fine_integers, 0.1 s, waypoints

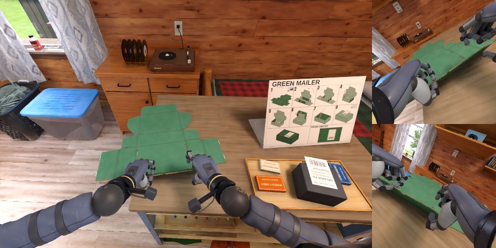R 430 -97 71, 44 28 -85, 88 6 48, 25, tips 17 19 106, 17 74 107, 6 43 75, -10 41 65, -22 39 60. L 445 43 47, 16 -28 -95, -94 25 -23, 0, tips 19 -37 106, 21 -54 107, 7 -45 63, -10 -43 56, -22 -42 51. Base. Head -12 46. Camera 128 -17 632, 68 -15 -72, -22 -98 0
42971,-9740,7075,18949,21716,7842,2466,1669,1924,10627,1685,7441,10726,632,4339,7451,-1008,4055,6515,-2165,3948,5967,44543,4261,4675,18305,-24504,5074,0,1862,-3704,10605,2080,-5391,10732,661,-4472,6317,-1030,-4297,5616,-2203,-4209,5110,0,0,0,-2181,8027

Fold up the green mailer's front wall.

42645,-8439,7275,17851,20237,9574,2512,1660,1906,10622,1688,7448,10721,633,4341,7464,-1013,4064,6528,-2140,3951,5971,44456,4325,4368,18197,-24589,4852,0,2008,-5559,9043,2067,-4228,10266,660,-4480,6318,-1064,-4245,5591,-2134,-4122,5176,21,0,5,-2294,8013
